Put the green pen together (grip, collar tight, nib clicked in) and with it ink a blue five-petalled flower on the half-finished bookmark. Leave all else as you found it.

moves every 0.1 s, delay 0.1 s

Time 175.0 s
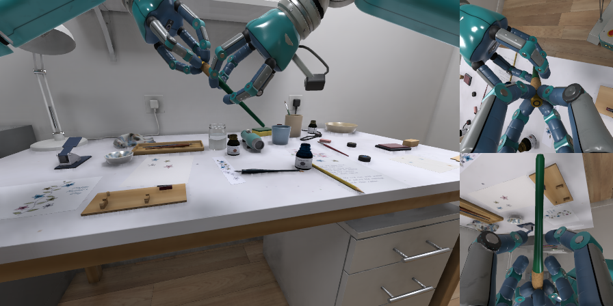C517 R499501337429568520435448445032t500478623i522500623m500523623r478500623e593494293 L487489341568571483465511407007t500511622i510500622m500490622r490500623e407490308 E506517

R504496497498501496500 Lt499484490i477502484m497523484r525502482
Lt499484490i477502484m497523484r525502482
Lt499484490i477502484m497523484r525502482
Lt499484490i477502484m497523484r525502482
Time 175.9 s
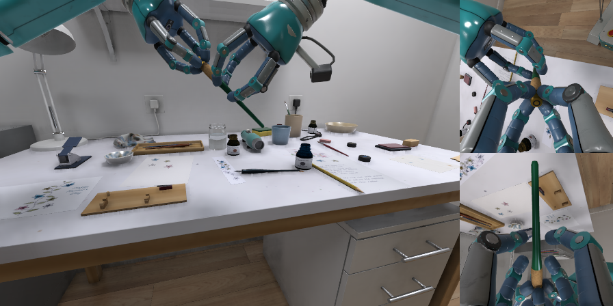C517 R500500337433572519432450447032t500478623i522500623m500523623r478500623e592491294 L487489341568571483465511407007t500511622i511500622m500490622r490500623e407490308 E506517

Rt500505500i496500500m500496500r505500500 Lt499484490i477502484m497523484r525502482
Rt500505500i496500500m500495500r506500500 Lt499484490i477502484m497523484r525502482
Rt500505500i496500500m500495500r506500500 Lt499484490i477502484m497523484r525502482
Rt500505500i496500500m500495500r506500500 Lt499484490i477502484m497523484r525502482
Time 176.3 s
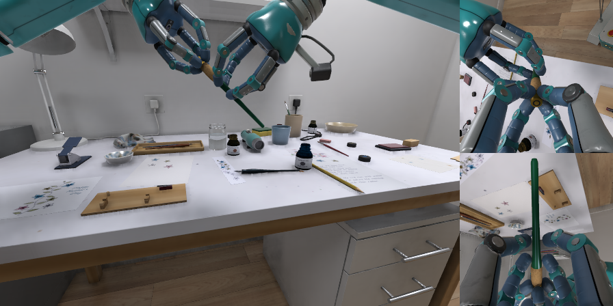C517 R500499337433572519432450447021t500484623i518500623m500518623r483500624e592491294 L487489341568571483465511407007t500511622i510500622m500490622r490500623e407490308 E506517

Rt500505500i495500500m500495500r506500500 Lt499484490i477502484m497523484r526502481
Ri495500500m500500499r501500499 Lt499484490i477502484m497523484r526502481
Rt500502499i499500499m500497499r503500498 Lt499484490i477502484m497523484r526502481
Rt500505497i494500496m500492496r509500495 Lt499484490i477502484m497523484r526502481
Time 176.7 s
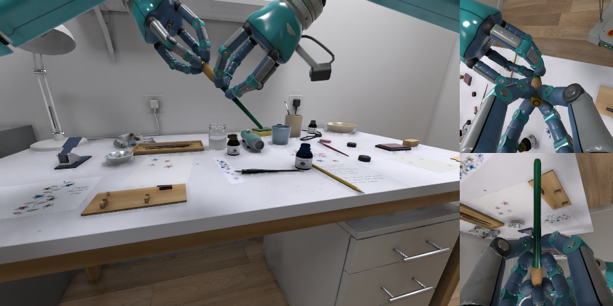C517 R500499337433572519432450447016t500488624i515500624m500517624r486500624e592491294 L487489341568571483465511407007t500511622i511500622m500490622r490500623e407490308 E506517

Rt500508495i490500494m500487494r514500493 Lt499484490i477502484m497523484r526502481
Rt500509494i487500493m500485492r515500492 Lt499484490i477502484m497523484r526502481
Rt500509495i488500494r514500493 Lt499484490i477502484m497523484r526502481
Rt500506497m500488494r512500494 Lt499484490i477502484m497523484r526502481
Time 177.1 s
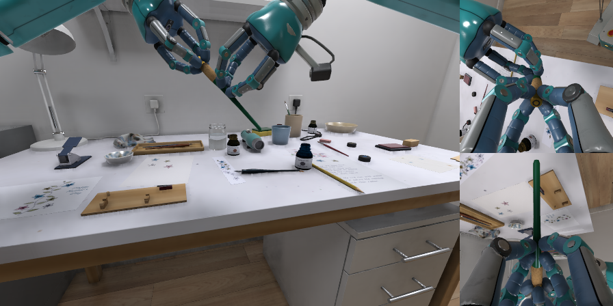C517 R500499337433572519432450447009t500491621i513500622m500514622r489500622e592491294 L487489341568571483465511407007t500511622i511500622m500490622r490500622e407490308 E506517

Lt499484490i477502484m497523484r526502481
Lt499484490i477502484m497523484r526502481
Lt499484490i477502484m497523484r526502481
Rt500505498i491500496m500490496r510500495 Lt499484490i477502484m497523484r526502481
Rt500502499i497500498m500496498r504500498 Lt499484490i477502484m497523484r526502481
Rt500499500i501500500m500501500r499500500 Lt499484490i477502484m497523484r526502481
Rt500498500i502500500m500502500r498500500 Lt499484490i477502484m497523484r526502481
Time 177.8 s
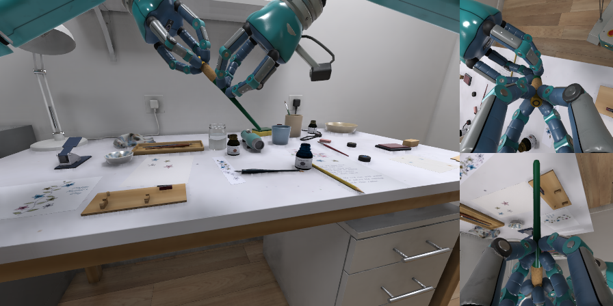C517 R500499337433572519432450447009t500491622i513500622m500513623r489500623e592491294 L487489341568571483465511407007t500511622i511500622m500490622r490500622e407490308 E506517

Rt500496500i504500500m500503500r497500500 Lt499484490i477502484m497523484r526502481
Rt500495500i505500500m500504500r496500500 Lt499484490i477502484m497523484r526502481
Rt500491501i507500501m500509500r490500500 Lt499484490i477502484m497523484r526502481
Rt500492501i505500501r489500500 Lt499484490i477502484m497523484r526502481
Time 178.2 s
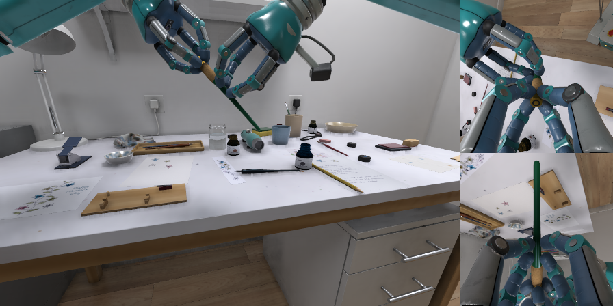C517 R500499337433572519432450447015t500488622i516500622m500516622r487500623e592491294 L487489341568571483465511407007t500511622i511500622m500490622r490500622e407490308 E506517

Rt500494501m500504500r492500500 Lt499484490i477502484m497523484r526502481
Rt500497501i502500501m500500501r497500501 Lt499484490i477502484m497523484r526502481
Lt499484490i477502484m497523484r526502481
Rt500499500 Lt499484490i477502484m497523484r526502481
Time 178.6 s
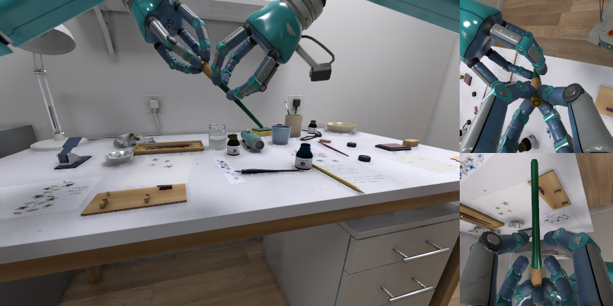C517 R500499337433572519432450447030t500479623i521500623m500522623r477500623e592491294 L487489341568571483465511407007t500511622i511500622m500490622r490500622e407490308 E506517

Rr501500500 Lt499484490i477502484m497523484r526502481
Lt499484490i477502485m497523484r526502481
Lt499484490i477502485m497523484r526502481
Lt499484490i477502485m497523484r526502481
R499499499500500501500 Lt499484490i477502484m497523484r526502481
R499500499500500502500 Lt499484490i477502484m497523484r526502481
Lt499484490i477502484m497523484r526502481
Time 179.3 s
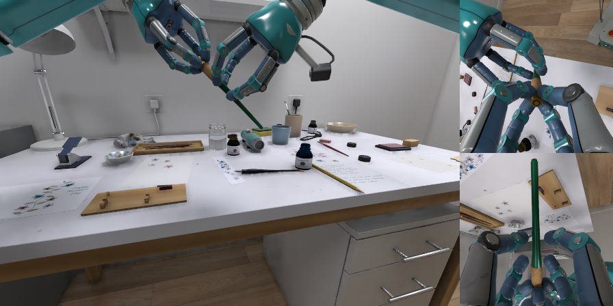C517 R500499337432571519432449447029t500479623i521500623m500521623r478500623e592491294 L487489341568571483465511407007t500511622i511500622m500490622r490500622e407490308 E506517

Lt499484490i477502484m497523484r526502481
Lt499484490i477502484m497523484r526502481
Lt499484490i477502484m497523484r526502481
Lt499484490i477502484m497523484r526502481
R500499500 Lt499484490i477502484m497523484r526502481
R499499500t500503500i496500500m500496500r504500500 Lt499484490i477502484m497523484r526502481
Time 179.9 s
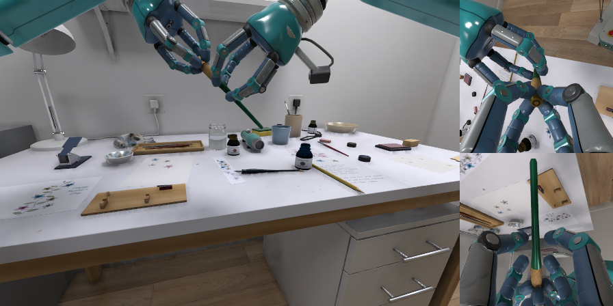C517 R500500337431570518433448447029t500479623i521500623m500521623r478500623e592492294 L487489341568571483465511407007t500511622i511500622m500490622r490500622e407490308 E506517

Rt500504500i495500500m500494500r505500500 Lt499484490i477502484m497523484r526502481
Rt500504501i494500500r505500500 Lt499484490i477502484m497523484r526502481
Rt500504501i494500500m500494500r506500500 Lt499484490i477502484m497523484r526502481
Rt500505500i494500500m500494500r506500500 Lt499484490i477502484m497523484r526502481
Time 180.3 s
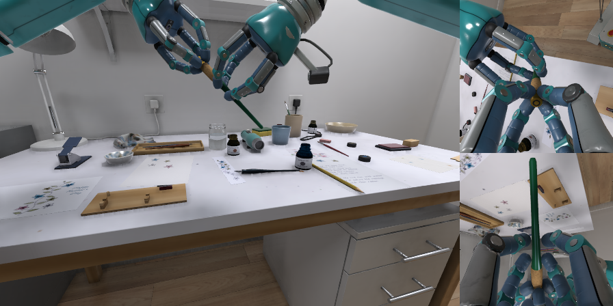C517 R499500337431570518433448447021t500482623i517500624m500517624r482500623e592492294 L487489341568571483465511407007t500511622i511500622m500490622r490500622e407490308 E506517

Rt500506500i494500500m500494500r506500500 Lt499484490i477502484m497523484r526502481
Ri494500499m500499499r501500499 Lt499484490i477502484m497523484r526502481
Rt500503498i495500497m500493496r506500497 Lt499484490i477502484m497523484r526502481
Rt500506495i490500494m500488493r511500494 Lt499484490i477502484m497523484r526502481
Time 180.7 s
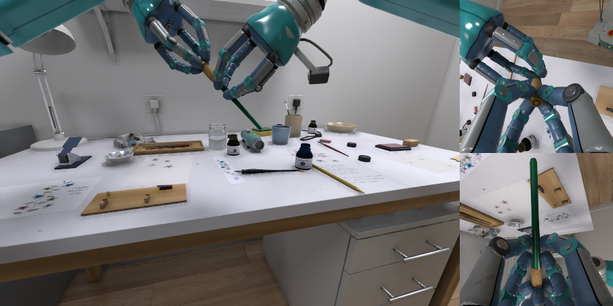C517 R499500337431570518433448447016t500486625i513500624m500515625r485500624e592492294 L487489341568571483465511407007t500511622i511500622m500490622r490500622e407490308 E506517

Rt500510494i486500491m500483491r515500492 Lt499484490i477502484m497523484r526502481
Rm500484492 Lt499484490i477502484m497523484r526502481
Rt500509496i487500493 Lt499484490i477502484m497523484r526502481
Rm500486493 Lt499484490i477502484m497523484r526502481
Lt499484490i477502484m497523484r526502481
Lt499484490i477502484m497523484r526502481
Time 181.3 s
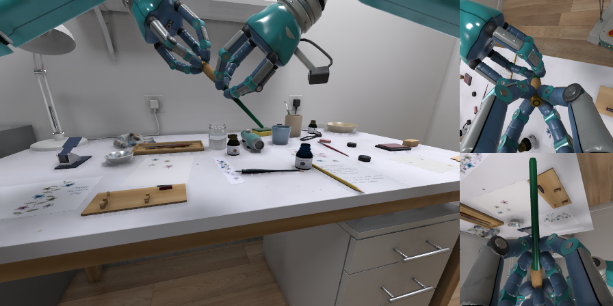C517 R499500337432570518433448447013t500487623i512500623m500513623r487500623e592492294 L487489341568571483465511407007t500511622i511500622m500490622r490500623e407490308 E506517

Rt500510495i486500492m500484492r515500492 Lt499487492i481502488m498519488r522502486
Rt500511494i485500491m500483490r516500491 Lt500495497i492501496m499508496r509501495
Rr517500491 Lt500501500i501500500m500499500r499500500
Lt500502500i502500500m500498500r498500500
Rm500483491 Lt500503500i503500500m500497500r497500500
Lt500504500i504500500m500496500r497500500
Lt500506500i506500500m500493500r492500500
Lt500504501r494500500
Lt500503501i504500501r495500500
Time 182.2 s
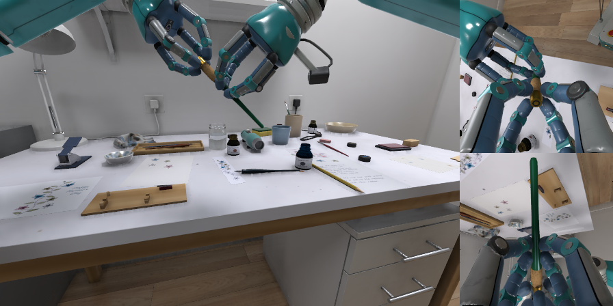C517 R499500337432570518433448447012t500487623i511500623m500513623r487500623e592492294 L487489341568571483465511407018t500516622i516500622m500485623r485500623e407490308 E506517

hold
hold
hold
L491489501t500508500i508500500m500492500r492500500
L481480504t500516500i516500500m500484500r484500500
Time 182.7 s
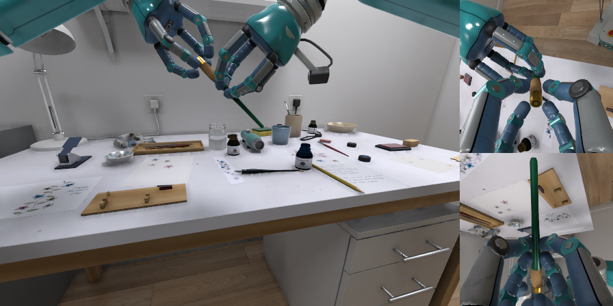C517 R499500337432570518433448447012t500487623i511500623m500513623r487500623e592492294 L487489341568571483465511407025t500519623i519500623m500481623r481500623e407490308 E506517

L472474507t500516500i516500500m500483500r484500500
L467473508
L467478507i506500500m500494500
L470486506
